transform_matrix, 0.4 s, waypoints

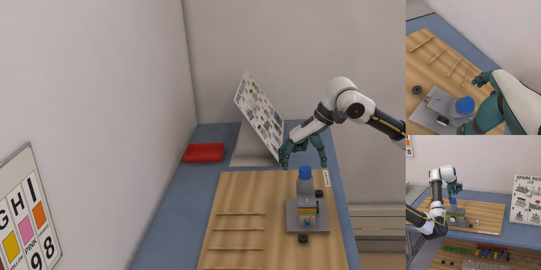R 522 -386 183, 0 0 -100, 99 -16 0, 90, tips 15 -5 124, 24 98 126, 6 101 125, -10 40 66, -21 39 59. Base. Camera 737 746 776, 4 -92 -39, -99 0 -12
matrix: 0.156 0.988 -0.003 0.522 0.988 -0.156 0.000 -0.386 -0.001 -0.003 -1.000 0.183; gripper: 0.090; thumb: 0.015 -0.005 0.124; index: 0.024 0.098 0.126; middle: 0.006 0.101 0.125; ring: -0.010 0.040 0.066; little: -0.021 0.039 0.059
base: 0.000 0.000 0.000

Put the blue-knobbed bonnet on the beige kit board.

matrix: 0.156 0.988 0.001 0.519 0.988 -0.156 0.007 -0.388 0.007 0.000 -1.000 0.140; gripper: 0.057; thumb: 0.015 0.012 0.124; index: 0.024 0.082 0.125; middle: 0.006 0.080 0.125
